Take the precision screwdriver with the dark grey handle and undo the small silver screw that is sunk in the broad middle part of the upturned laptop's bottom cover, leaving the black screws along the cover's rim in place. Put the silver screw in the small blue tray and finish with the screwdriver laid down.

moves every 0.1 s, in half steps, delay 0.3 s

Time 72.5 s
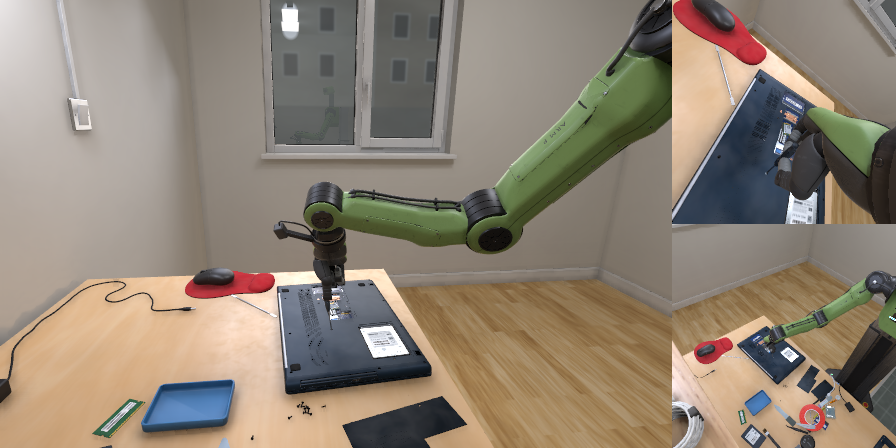C516 R498589416507598480499521598000t517536606i519557607m506545563r490543556e570542400

R502502480526414514500
R505504479528416510500
R503504476532422505500
R503506476533428501500
R502506480529442498500
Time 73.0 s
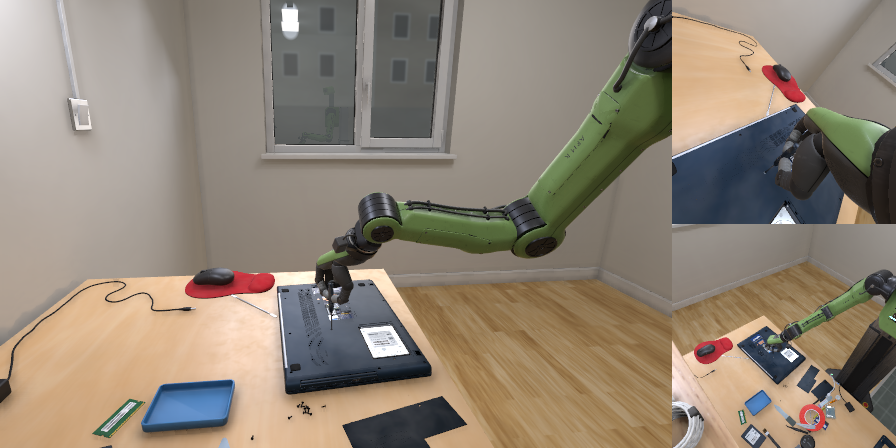C516 R500589414498600496440502580000t516536606i519557607m506545563r490543556e591546407

R502506482525454497500
R500506490515472499500
R501504494506488499500
R502504498
hold
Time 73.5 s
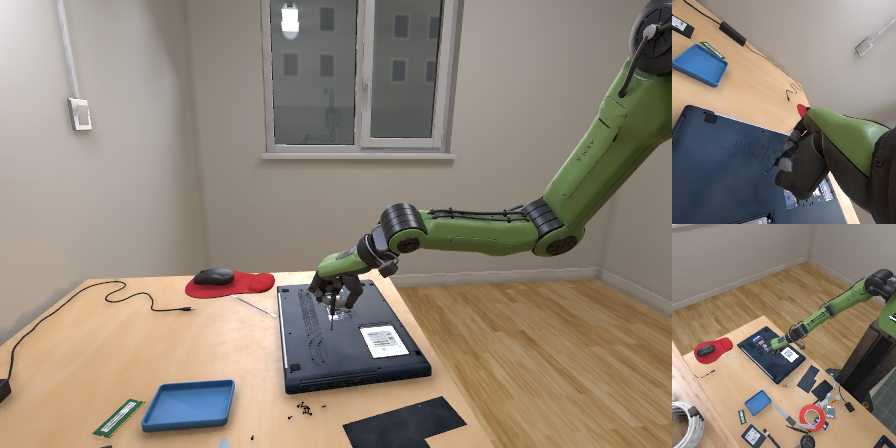C516 R500589409492598520405487528000t516536606i519557607m506545563r490543556e600546409

R498504500502496498500
R493506492511488488500
R486506489518482475500
R475508494511500461500
R466506507498526454500
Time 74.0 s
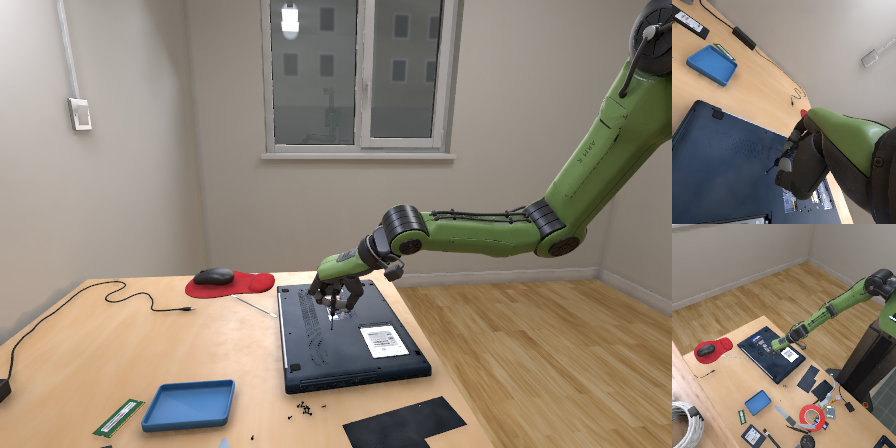C516 R500589409492597522404486523000t516536606i519557607m506545563r490543556e600547409

R469504518483552464500
R477504528478570477500
R491502533480580489500t503519489i504482488
R501502533484584497500t503521487i504481486
R508502530490586500500
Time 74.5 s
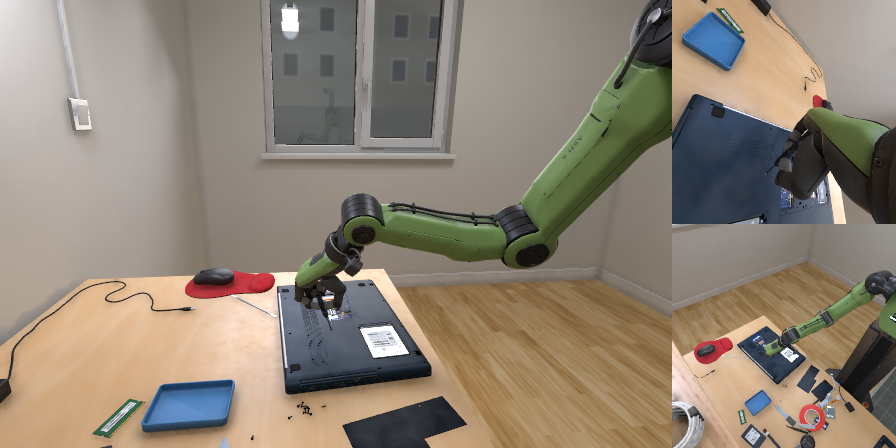C516 R495590409523595521407515534000t516536606i519557607m506545563r490543556e579547398

R510502527492588500500
R514502521496588501500
R517502518500586502500
R522502511505582507500
R526500504509568514500
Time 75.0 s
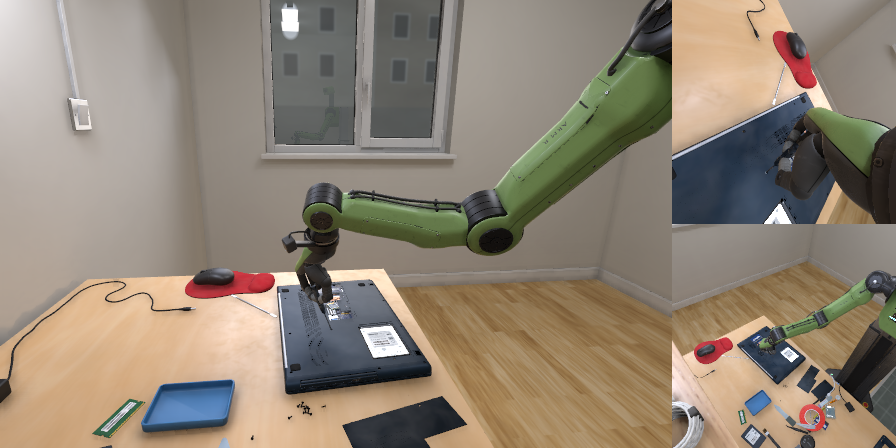C516 R495590415530594486455527585000t516536606i519557607m506545563r490543556e566541398

R523500497512516527500
R518500492513460534500
R513500487516426530500
R507502485517416524500
R504502482520414519500
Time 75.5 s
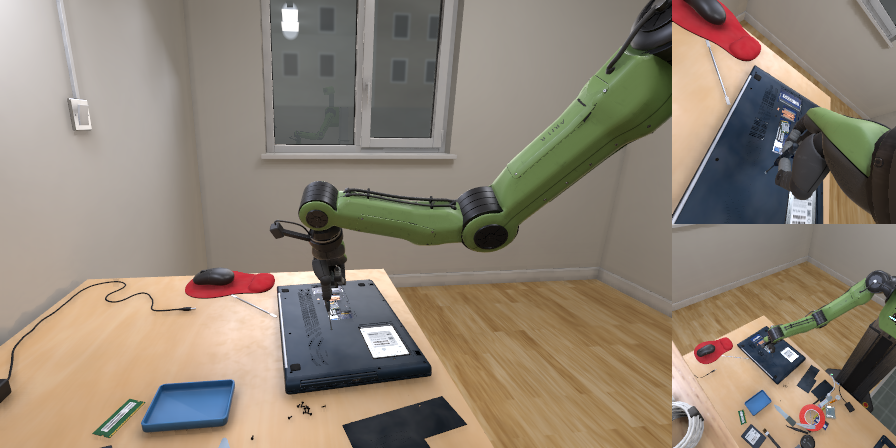C516 R498589416509597478506522597000t516536606i519557607m506545563r490543556e567541399

R502502480523412515500
R503502478528414512500
R503504476531414507500
R504506474534418501500
R500508471538422494500
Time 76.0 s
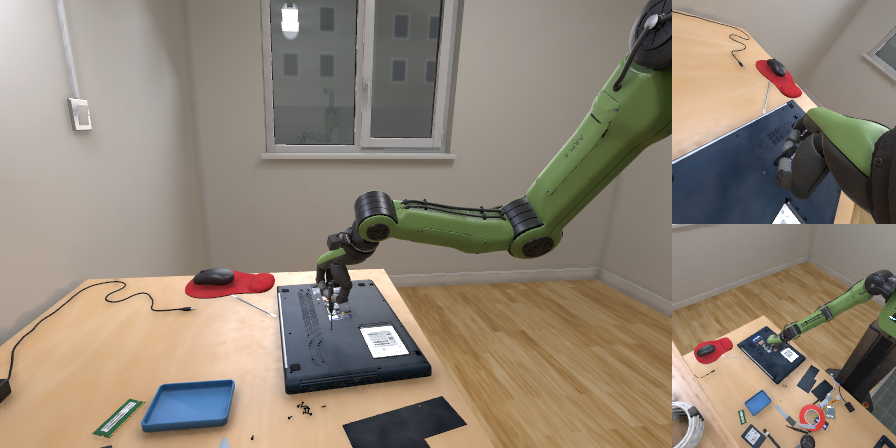C516 R500589414499600493446505584000t516536606i519557607m506545563r490543556e590546407

R488510471538436476500
R477510474532456456500
R467508493508500453500
R466506513488544461500
R476504527477572474500t503519488i503482488
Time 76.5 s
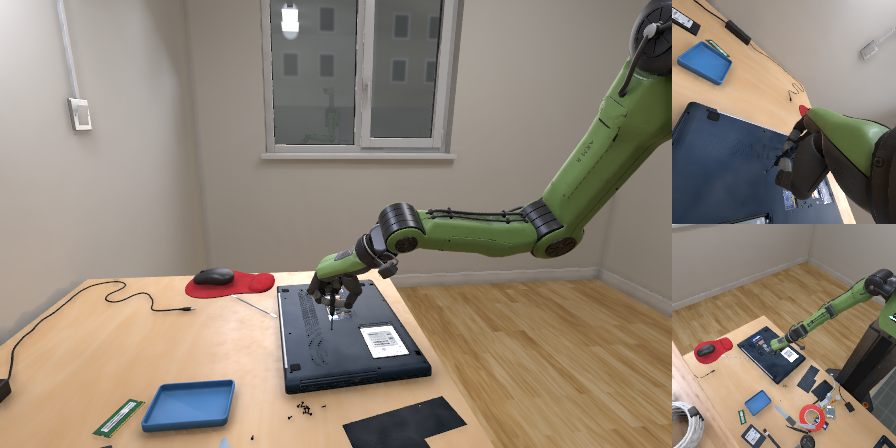C516 R499589409497597523403491524000t516536606i519557607m506545563r490543556e597547407

R487502530478580487500t504520487i504482487
R499502533482584496500t504521486i504481486
R506502530488586499500
R510502527492586500500
R513502523496586501500
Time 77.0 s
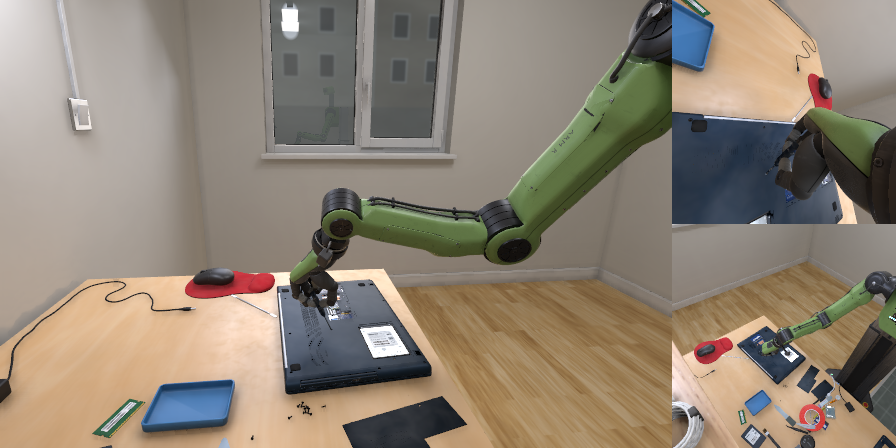C516 R494590411531595509419522554000t516536606i519557607m506545563r490543556e572545398

R516502520498588500500
R517502514502582500500
R520502504507560514500
R525500497512528527500
R524500493513480534500
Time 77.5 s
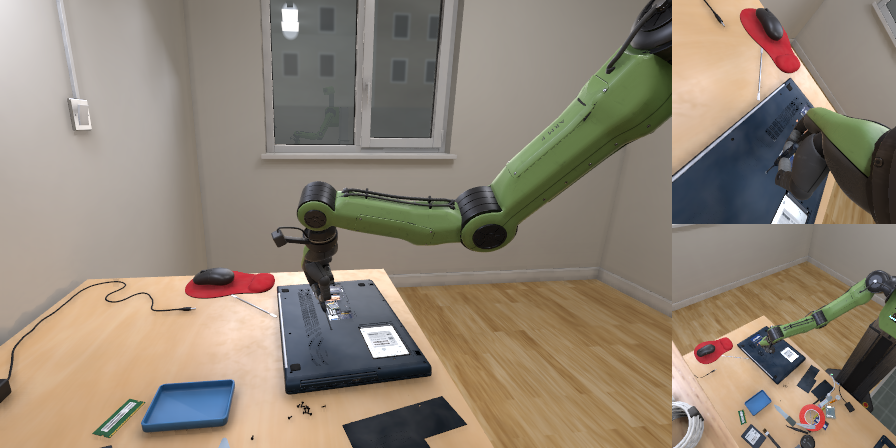C516 R496589416525594478479527594000t516536606i519557607m506545563r490543556e563539398

R517500489514442532500
R507500485517420526500
R504502482520414521500
R502502480523414517500
R505502479526414514500
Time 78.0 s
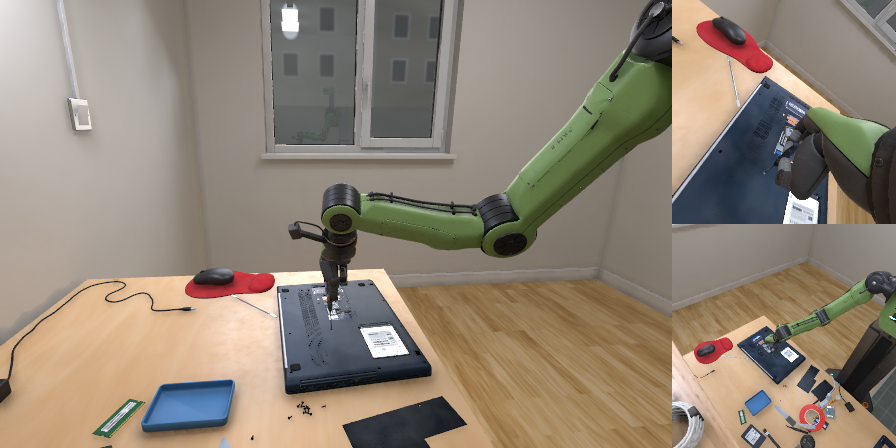C516 R499589416503599484484517597000t516536606i519557607m506545563r490543556e576544402

R503504476531414509500
R502504474534416501500
R500506471539420492500
R496508471540430484500
R480510477530458466500
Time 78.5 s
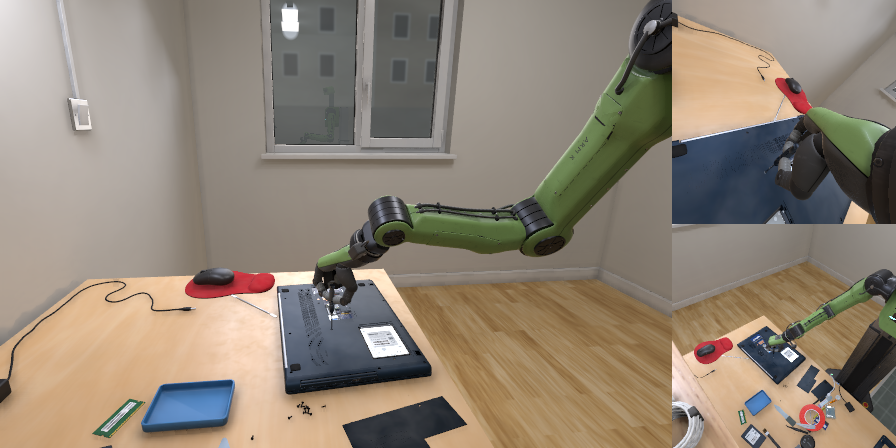C516 R500588412495600504422494562000t516536606i519557607m506545563r490543556e595546409

R468510489515492452500
R464508506493530456500
R473506521480560469500
R485502531479578483500
R497502532481584492500
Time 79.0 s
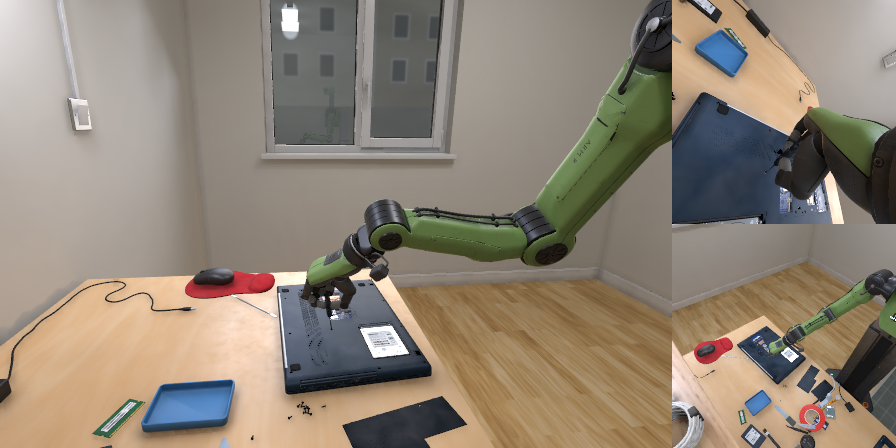C516 R497589408510595528402504521000t516536606i519557607m506545563r490543556e588549402

R503502531486586499500
R509502526491586502500
R513502525494586501500
R516502522498586502500
R519502514502586502500
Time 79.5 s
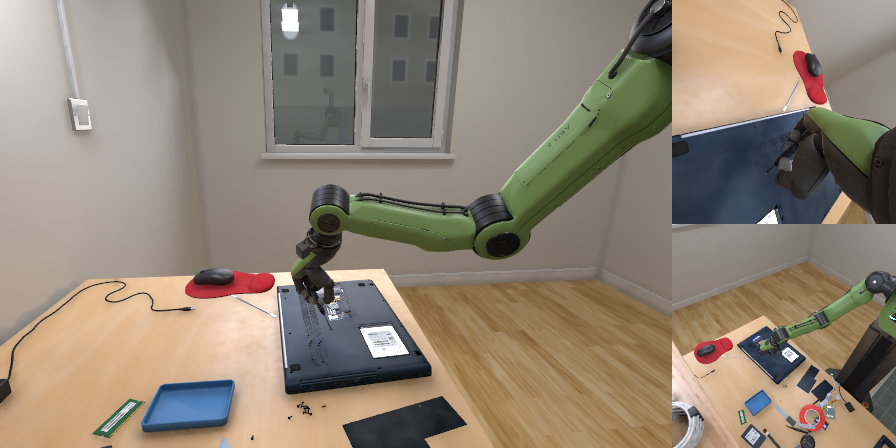C516 R494590413532595496436525573000t516536606i519557607m506545563r490543556e568543398

R521502509505578507500
R522502501510536521500
R522500493513488534500
R521500488515448534500
R513500487516426528500
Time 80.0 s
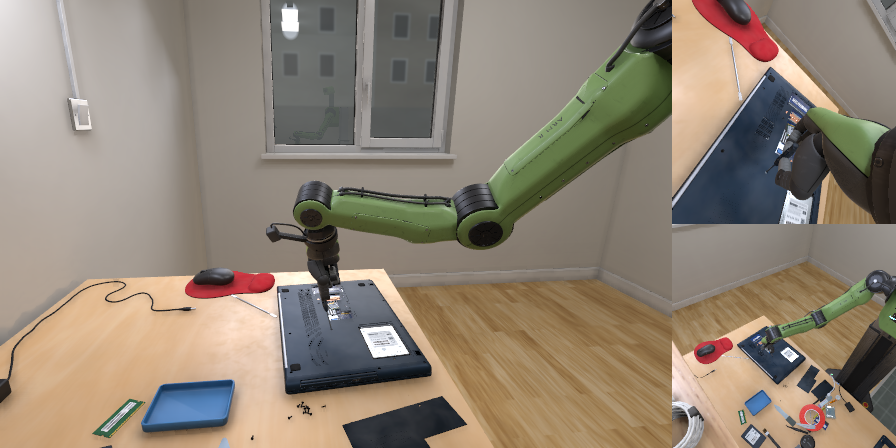C516 R496589416520595475496526596000t516536606i519557607m506545563r490543556e562539398

R505502485518414520500
R500502482523414517500
R503502478526414514500
R505504477528416510500
R503504476532422505500
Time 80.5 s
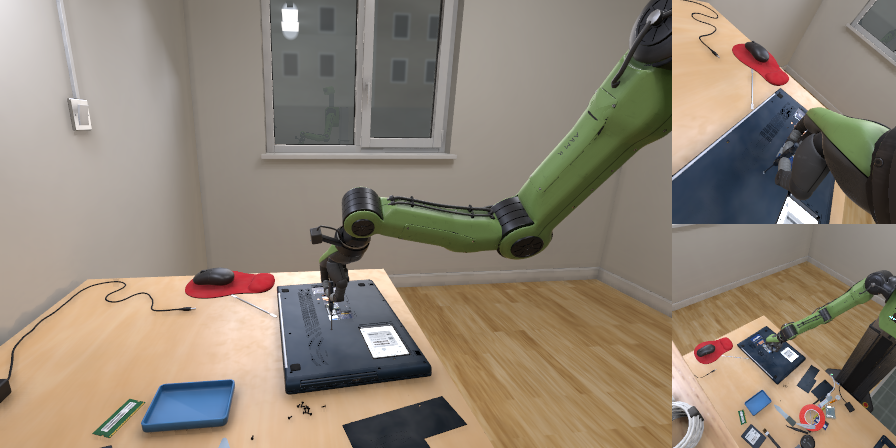C516 R500589415500599490459510591000t516536606i519557607m506545563r490543556e584546405

R501506478533428501500
R500506480529440498500
R502506482523454497500
R503506488515474499500
hold
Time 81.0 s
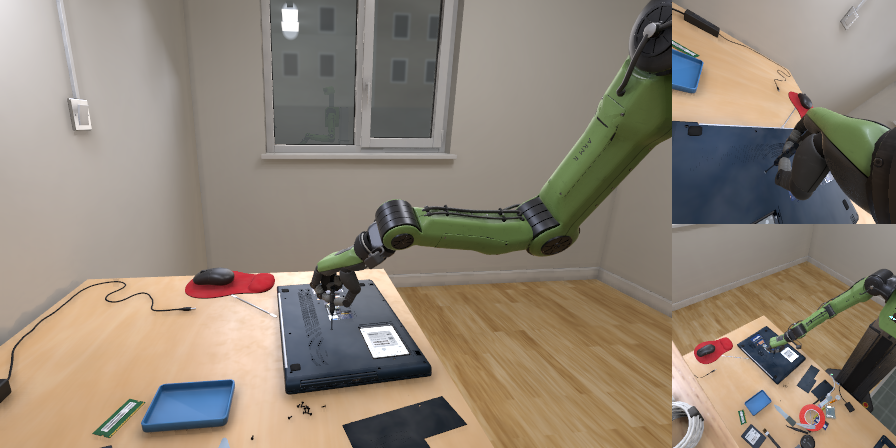C516 R500588411494599512411489544000t516536606i519557607m506545563r490543556e598546409

hold
hold
R493506492513488488500
R487506487520480474500
R473508492513498460500
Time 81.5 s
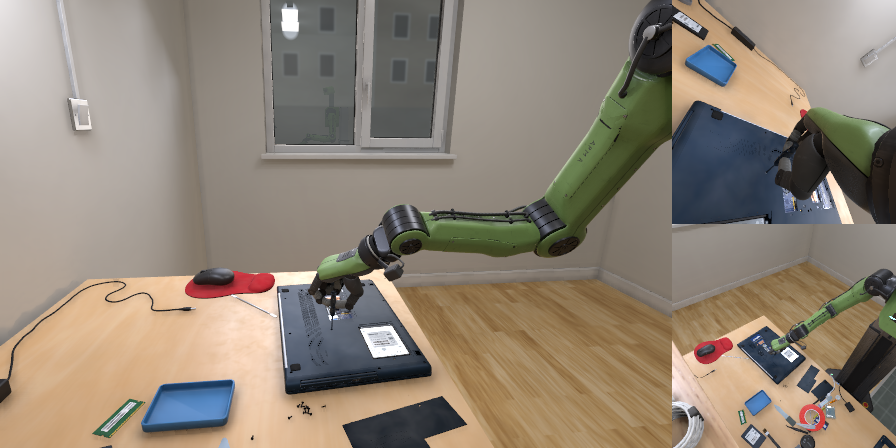C516 R500589409491597522404486524000t516536606i519557607m506545563r490543556e600546409

R466506505498526454500
R469504518483554464500
R477504528478572477500
R491502533480580489500
R501502533484584497500
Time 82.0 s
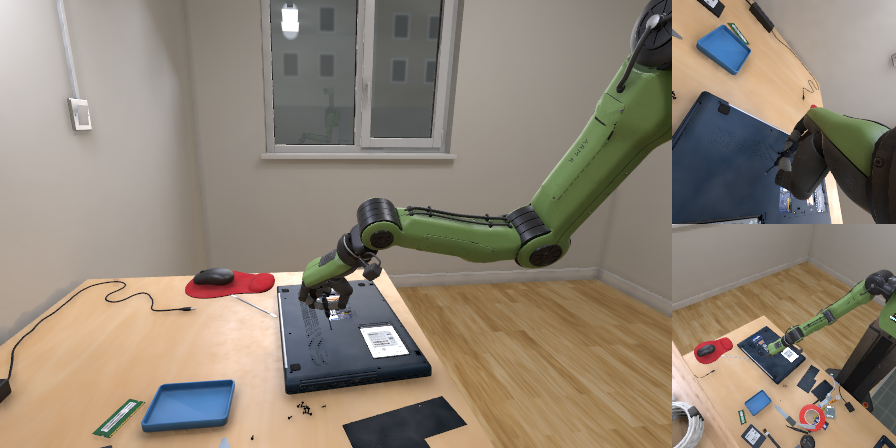C516 R496589408515595527403508524000t516536606i519557607m506545563r490543556e585548400

R508502530490586500500
R511502525492588500500
R514502521496588501500
R517502518500586502500
R522502511505582507500
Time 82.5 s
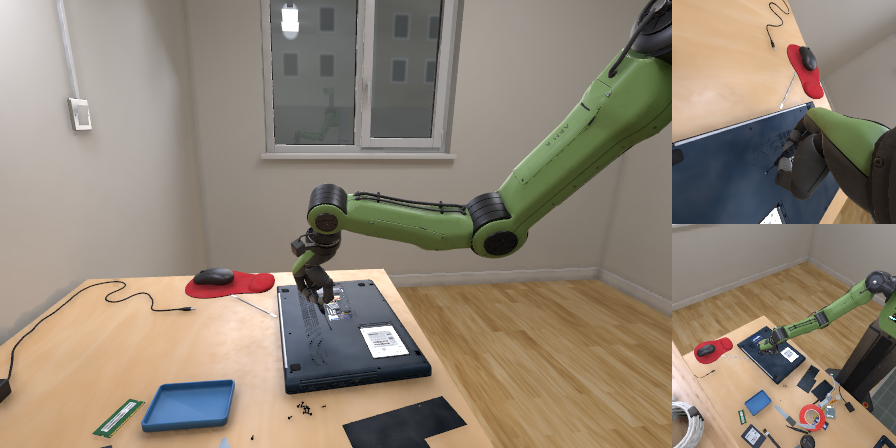C516 R494589414532594492442526578000t516536606i519557607m506545563r490543556e567542398

R526500504509568514500
R523500497511516525500
R518500492513460534500
R513500488515426532500
R507502485517416526500
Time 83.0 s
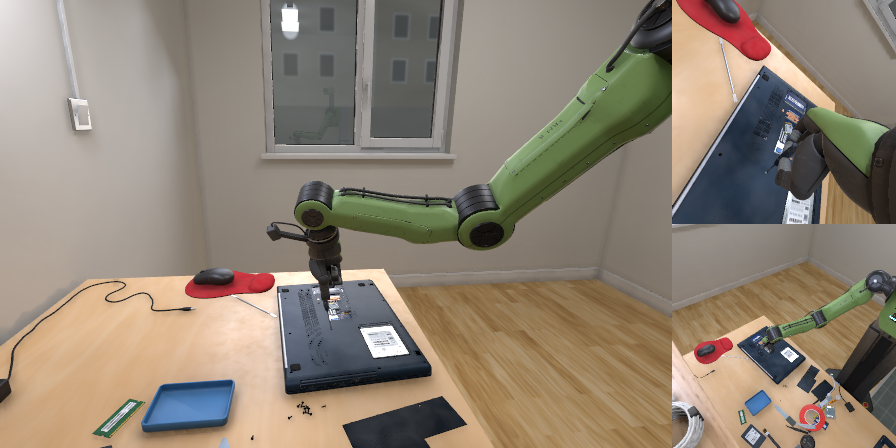C516 R498589416514596475507524597000t516536606i519557607m506545563r490543556e564540398

R504502482520414519500
R502502480523414515500
R503502478528414512500
R503504476531414507500
R504506474536416502500
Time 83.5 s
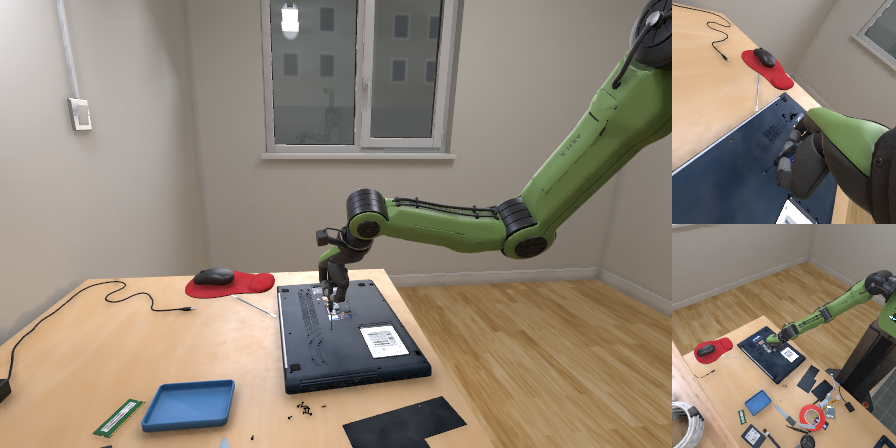C516 R500589415500599490459509591000t516536606i519557607m506545563r490543556e586546406

R500508471540422494500
R488510469539436474500
R477510474532456456500
R467508493508500453500i504481487
R466506513488544461500
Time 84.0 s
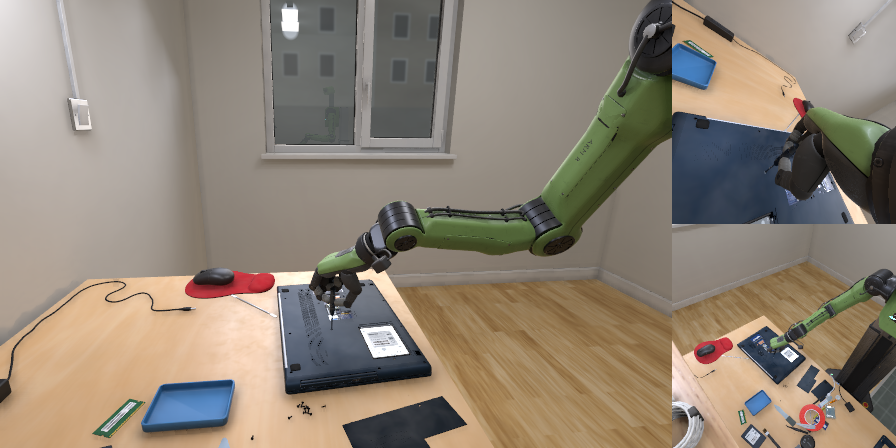C516 R500589410493598517407488534000t517536606i519557607m506545563r490543556e599546409

R476504527477572474500
R489502532478582487500
R499500533482586496500
R506502530488586499500
R509502526492586500500
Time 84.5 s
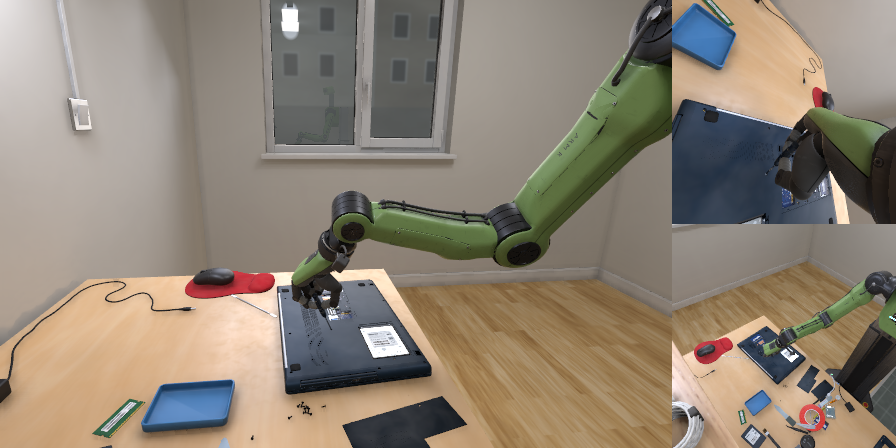C516 R494590410528595516411519542000t517536606i519557607m506545563r490543556e576546398

R513502523496586501500
R516502520500586500500
R517502514502582500500
R520500504507560514500
R525500497512528527500
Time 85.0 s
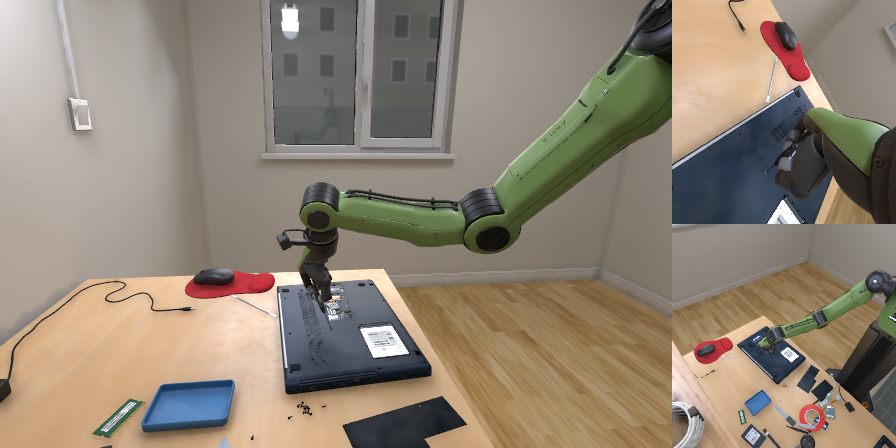C516 R495590415528594483465527590000t517536606i519557607m506545563r490543556e565540398

R524498493513480534500
R517500489514442532500
R507500485517420526500
R504502482520416521500
R502502480523414517500
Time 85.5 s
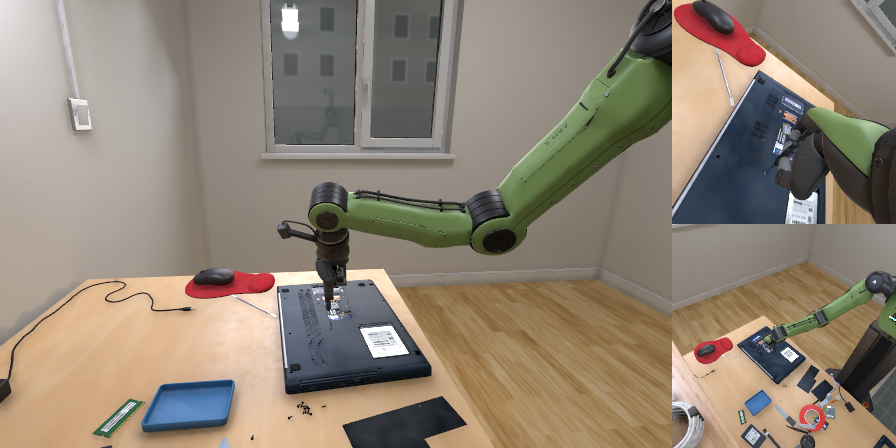C516 R499589416506598480497520598000t517536606i519557607m506545563r490543556e571543401

R503502478526414514500
R503504476531414509500
R502504474534416501500
R500506471541420493500
R494508470540430484500
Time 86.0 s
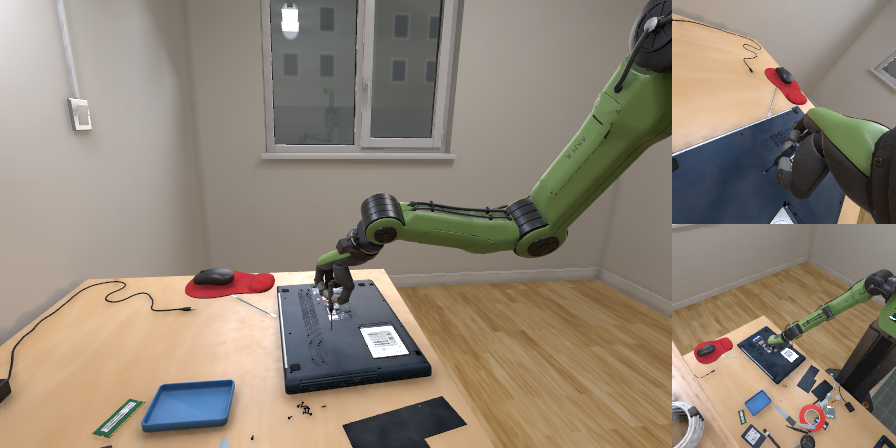C516 R500588413496600499432498573000t517536606i519557607m506545563r490543556e592546408

R480510477530458466500
R468508489515492452500
R466506507493530456500
R473504521480560469500
R485502530479578483500
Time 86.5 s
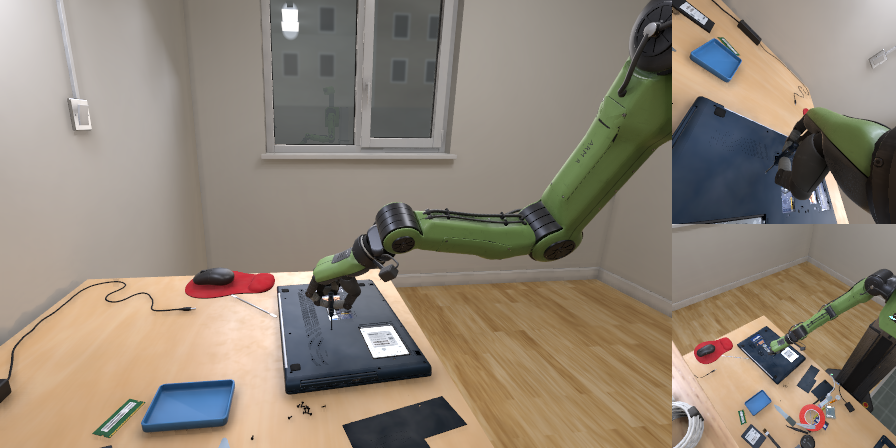C516 R499589408500596527402495521000t517536606i519557607m506545563r490543556e594548405

R495502532481584492500
R501502531486586499500
R507502526491586502500
R513502523496586501500
R516502520498586502500
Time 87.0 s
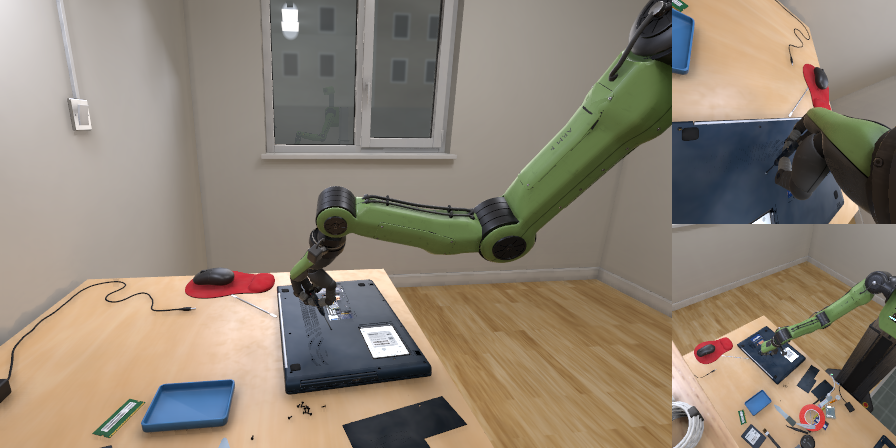C516 R494589412533594503426524563000t517536606i519557607m506545563r490543556e570544398

R519502514502586502500
R521502509505578505500
R522500501510536521500
R522500493513488534500
R519500488515446536500
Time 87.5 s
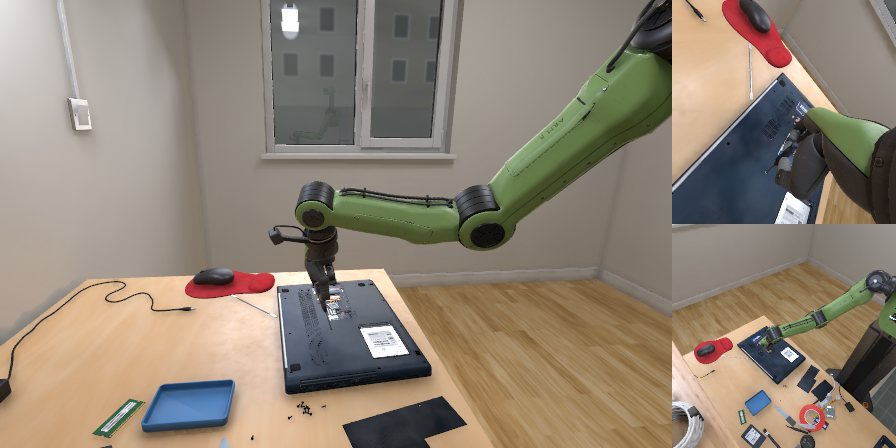C516 R496589416522595476489527596000t517536606i519557607m506545563r490543556e563539398

R511500486514426528500
R505500485518416520500
R502502482523414517500
R503502478526414514500
R503502476528416510500
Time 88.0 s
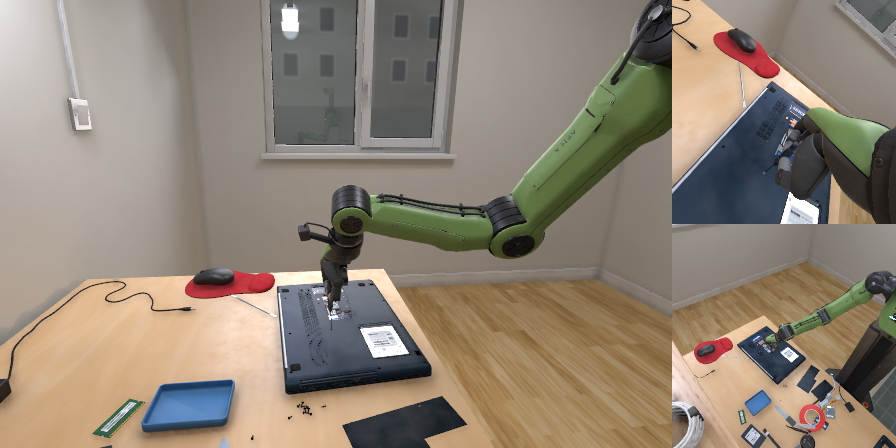C516 R500589416502599484480516597000t517536606i519557607m506545563r490543556e580545403

R503504476532420505500
R501506476533428501500
R501506478529440498500
R502506482523456497500
R503506488515474499500
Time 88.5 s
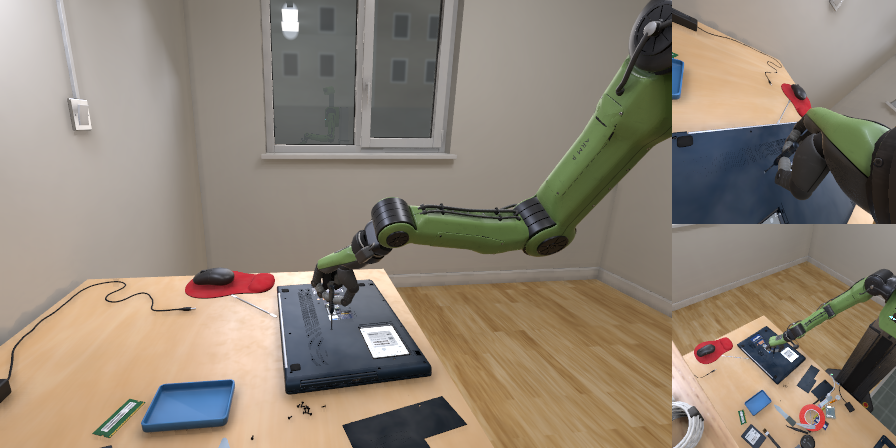C516 R500588412495600507417491555000t517536606i519557607m506545563r490543556e596546409

R501504494506488499500
hold
hold
R494506490511488488500
R487506487520480474500
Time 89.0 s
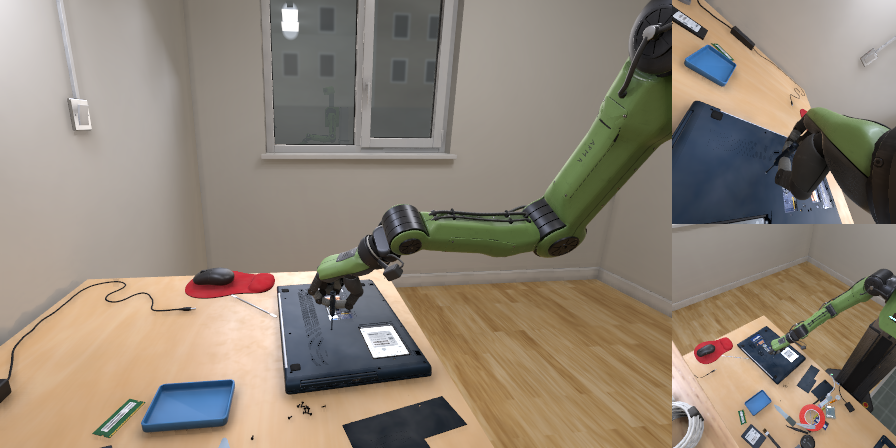C516 R500589409492597522404486524000t517536606i519557607m506545563r490543556e600546409

R473508492512498462500
R466506505497526456500
R469504518483554464500
R477502528479572475500
R491502533480580489500
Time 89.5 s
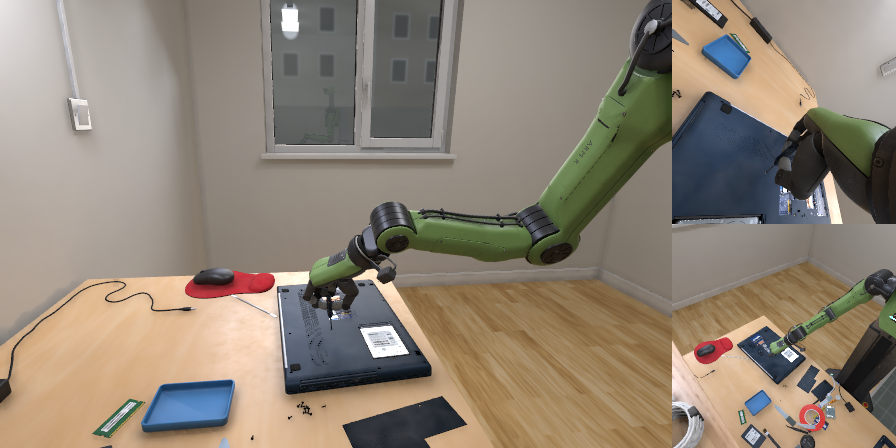C516 R498589408505596529402500518000t517536606i519557607m506545563r490543556e592549403

R499502531484584497500
R508500528490586500500
R511502525492586500500
R514502521496586501500
R517502518500586502500
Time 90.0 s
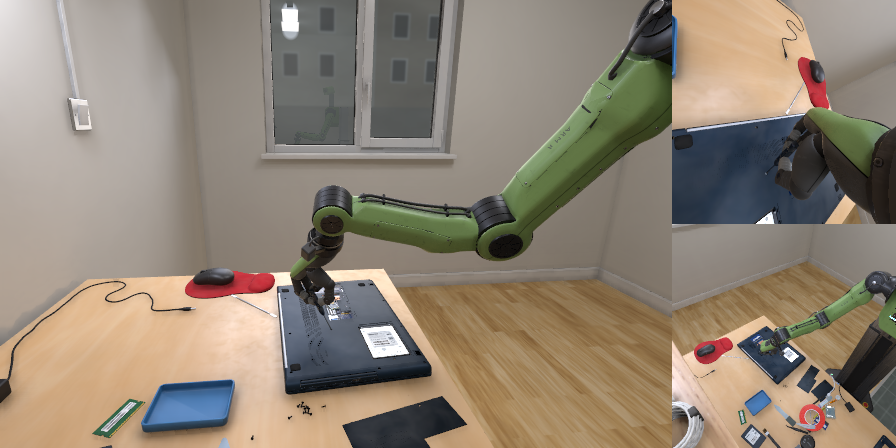C516 R494590413532595499431524568000t517536606i519557607m506545563r490543556e569543398

R522500511505584507500
R524500503509570514500
R523500497510516527500
R518500492513460534500
R513500487516424530500
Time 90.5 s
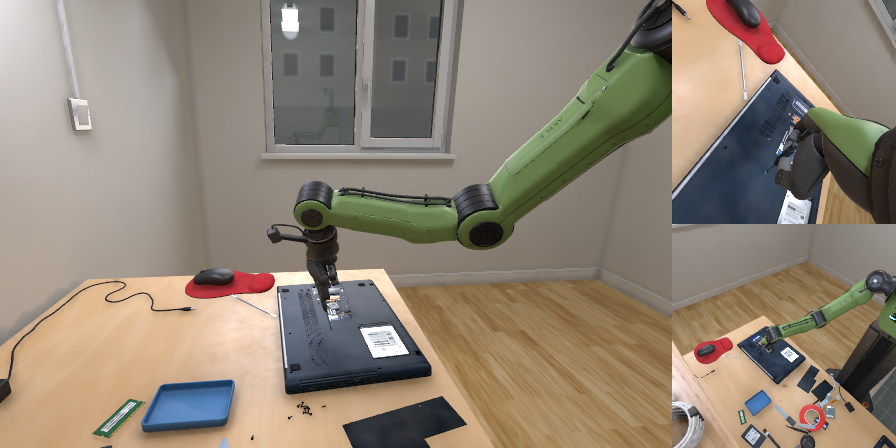C516 R497589416519595475497526597000t517536606i519557607m506545563r490543556e563539398

R508500483517416524500
R502502482520414519500
R500502480523414515500
R503502478528414512500
R504504474531414507500
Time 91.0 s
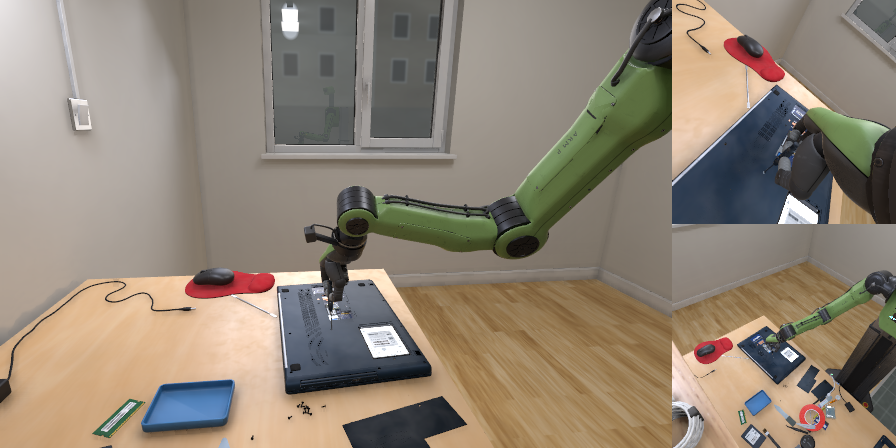C516 R500589415501599488466512593000t517536606i519557607m506545563r490543556e582545404

R504504472536416502500
R500506471540422494500
R488510471538436476500
R475510474532458456500
R467508491509500451500
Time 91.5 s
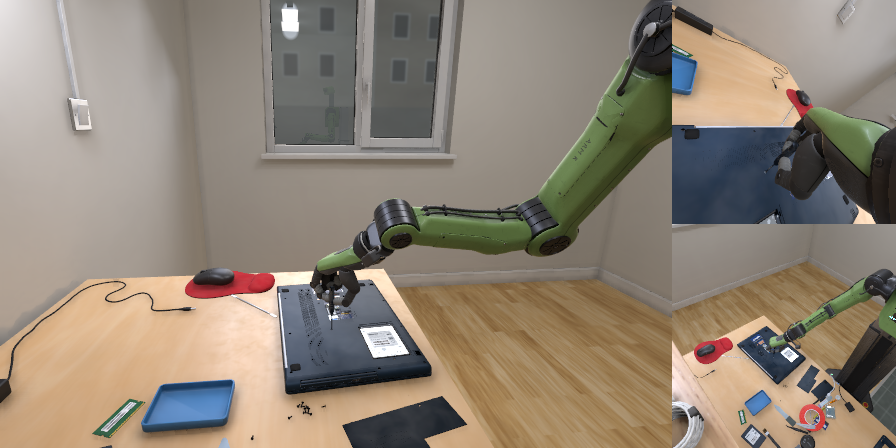C516 R500588411494599511412490547000t517536606i519557607m506545563r490543556e597546409

R466506513488544461500
R476502527478572477500
R489502530478582487500
R499500531483584494500
R504502529488586499500
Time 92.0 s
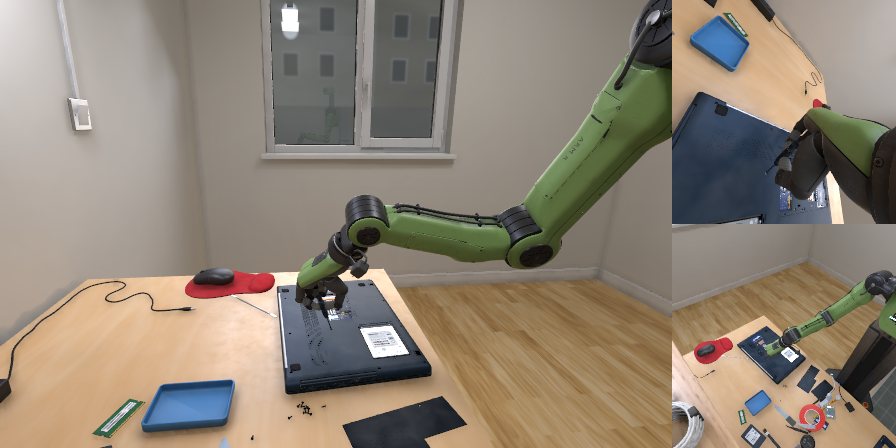C516 R495589409521595524406514531000t517536606i519557607m506545563r490543556e581548399

R509502526491586502500
R513502523496586501500
R516502520498586500500
R517502514502584500500
R520500504507560514500
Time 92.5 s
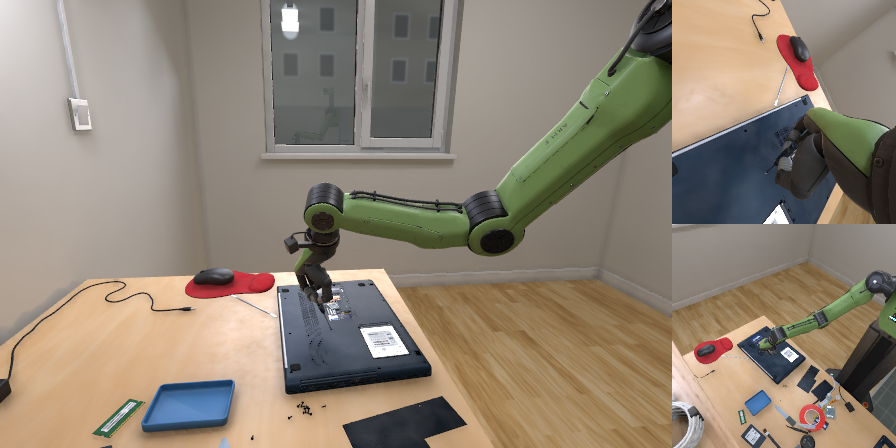C516 R494589414530595488452526583000t517536606i519557607m506545563r490543556e566541398

R524500495512528527500
R524500491513480534500
R517500489514442532500t504520487i504480485
R507500485517420526500
R502502482520414521500
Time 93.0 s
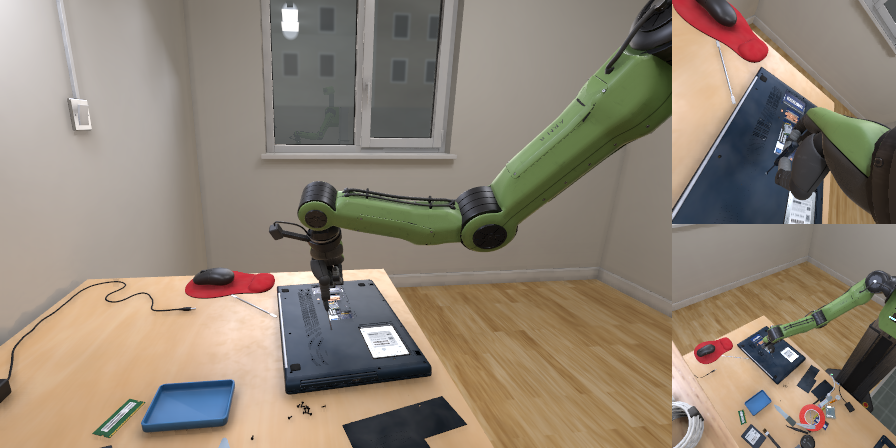C516 R497589417514596476503523597000t517536606i519557607m506545563r490543556e567541399

R502502480523414517500
R505502479526414514500
R503502476531414509500
R502504474534416501500
R500506471539420492500
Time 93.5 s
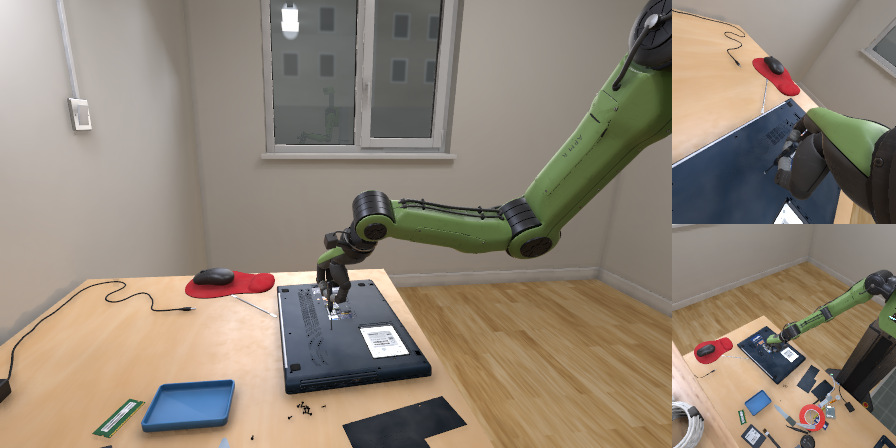C516 R500589414498600494443503582000t517536606i519557607m506545563r490543556e589546407

R494508470540430484500
R480510477530458466500
R468508489515492452500
R464506504493530456500
R471504520480560469500
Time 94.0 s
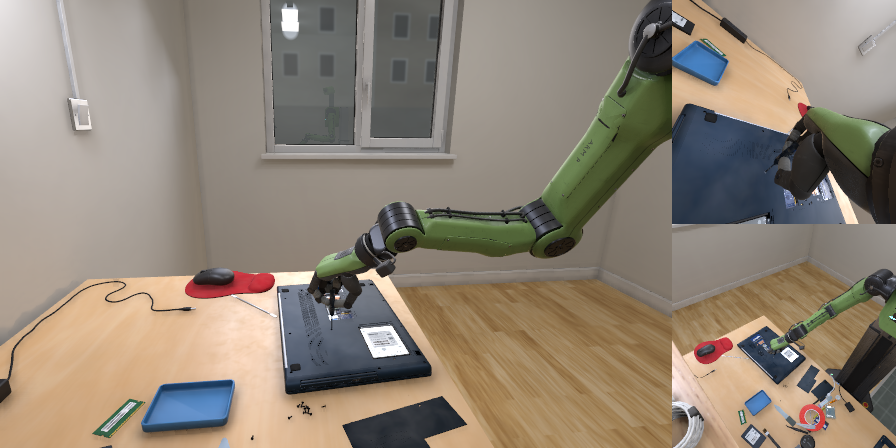C516 R500589409495597522404490526000t517536606i519557607m506545563r490543556e598547408

R485502531479578483500
R495500532481582492500
R504500529486586499500
R507502526491586502500
R513502523496586501500
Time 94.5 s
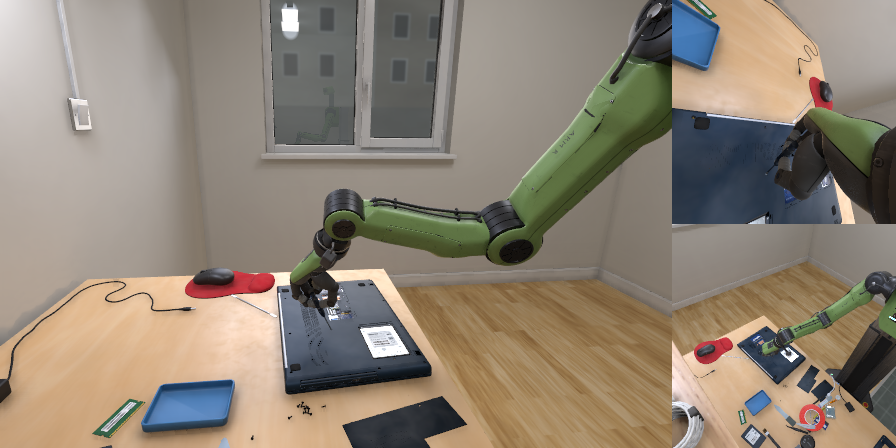C516 R494590411531595511417521552000t517536606i519557607m506545563r490543556e573545398

R516502520498586502500
R519502516502586502500
R519502508505576505500
R520500500510536521500
R522500493513488534500
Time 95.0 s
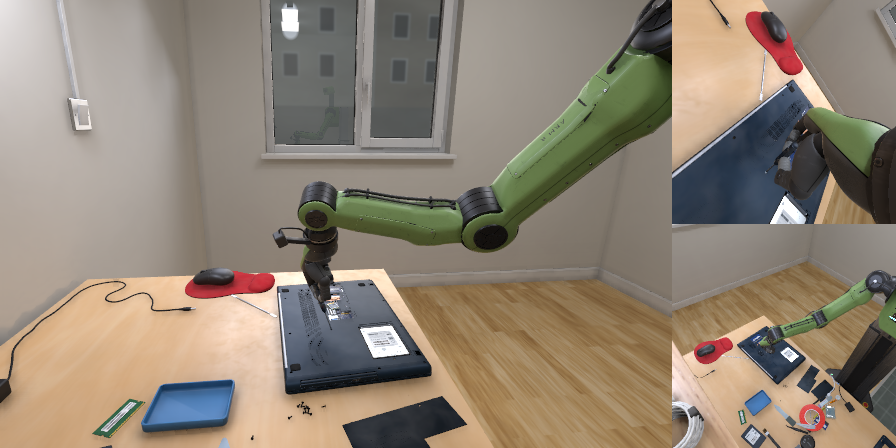C516 R495589415528594482468527591000t517536606i519557607m506545563r490543556e564540398

R521500488515448536500
R511500486514426528500
R505500485518416520500
R502502482523414517500
R503502478526412514500
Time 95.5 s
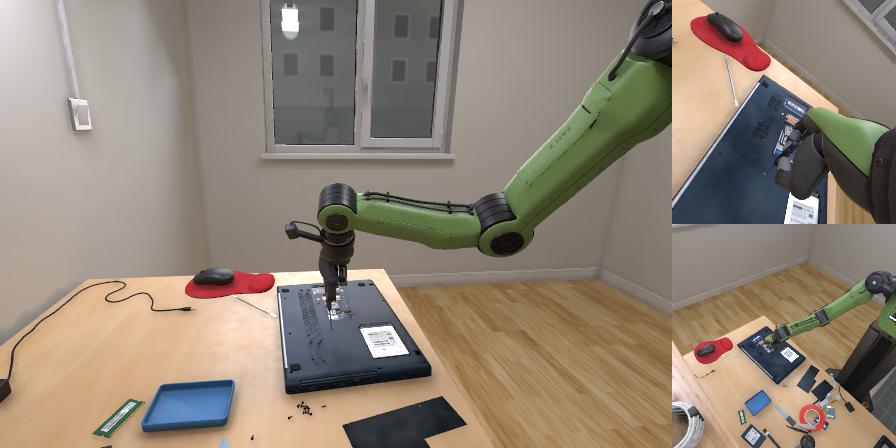C516 R499589416503598483488518598000t517536606i519557607m506545563r490543556e575544402

R503502476528414510500
R503504476532420505500
R501504476533428501500
R501506478529442498500
R502506482523456497500
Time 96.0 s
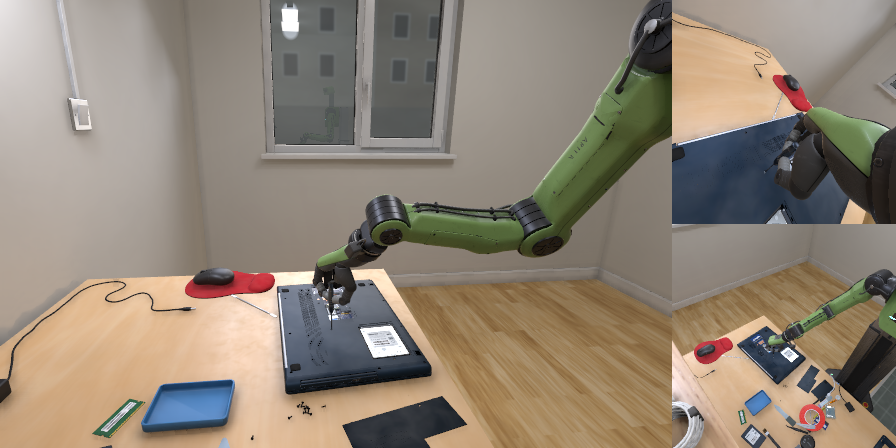C516 R500588413496600502424495565000t517536606i519557607m506545563r490543556e594546408

R503506488515474499500
R501504494506488499500
hold
hold
R493504492513488488500
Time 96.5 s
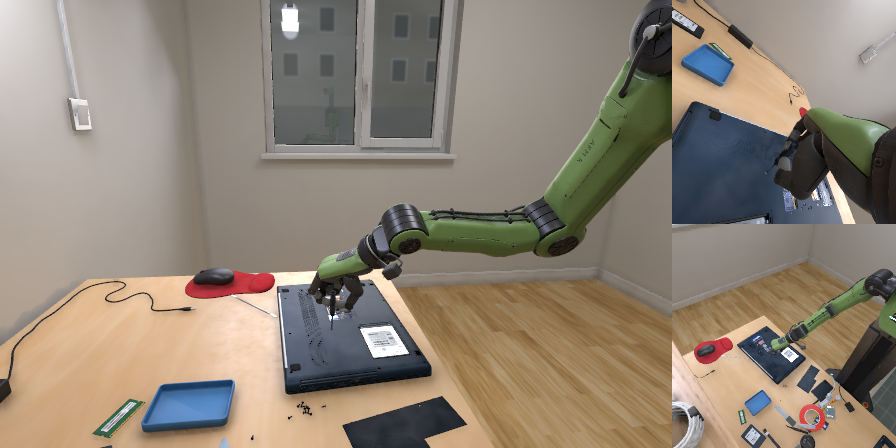C516 R500589409492597521404486525000t517536606i519557607m506545563r490543556e600546409

R487506487520480474500
R473506492512498462500
R466506505497526456500
R467504517484552462500
R477502528479572475500
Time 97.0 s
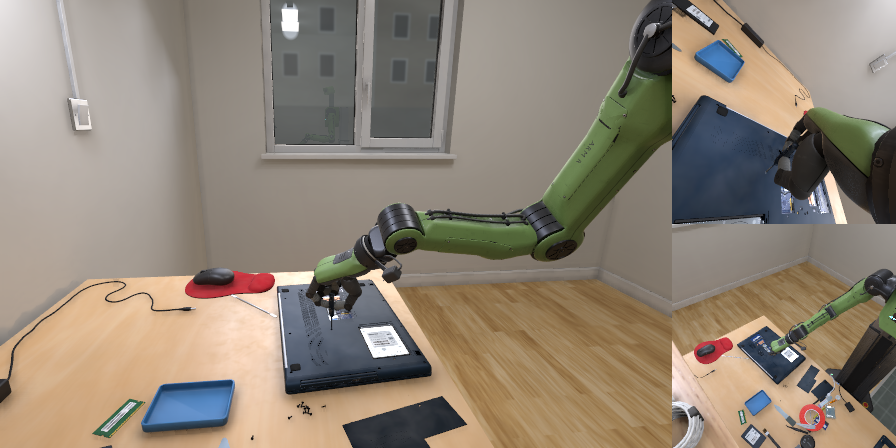C516 R499589408498596528402493517000t517536606i519557607m506545563r490543556e596548406

R491502533480582489500
R499500533484584497500
R506500528490586500500
R511502525493586503500
R514502521498586502500
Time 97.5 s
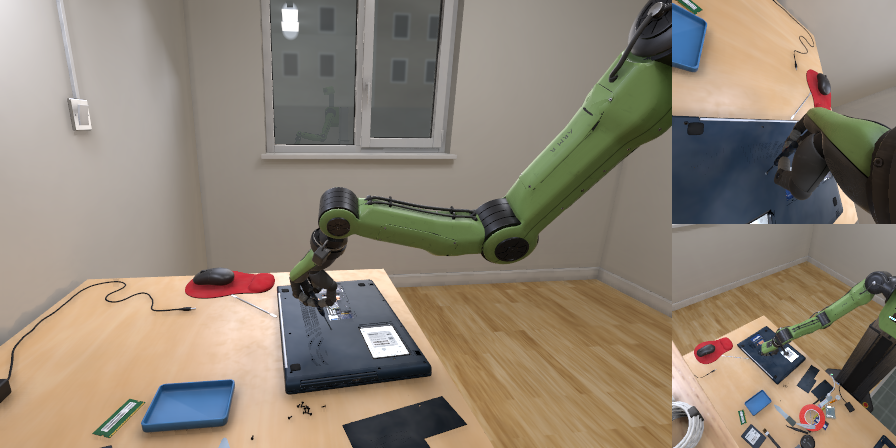C516 R494590411531594510417522552000t517536606i519557607m506545563r490543556e572544398

R517502518500586502500
R520500511505582507500
R524500503509568514500
R523500497511516525500
R518500492513460534500
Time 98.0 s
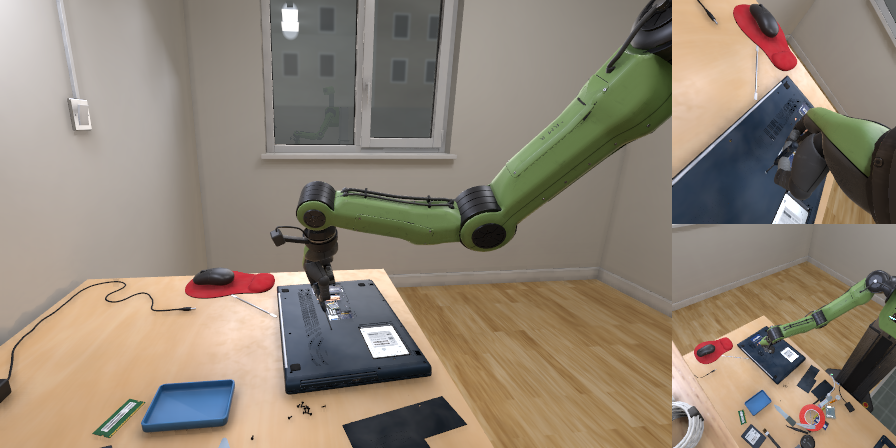C516 R496589416526594479476527593000t517536606i519557607m506545563r490543556e563539398

R513500487515426532500
R508500483517416524500
R502500482520414519500
R500502480523414515500
R503502478528414512500
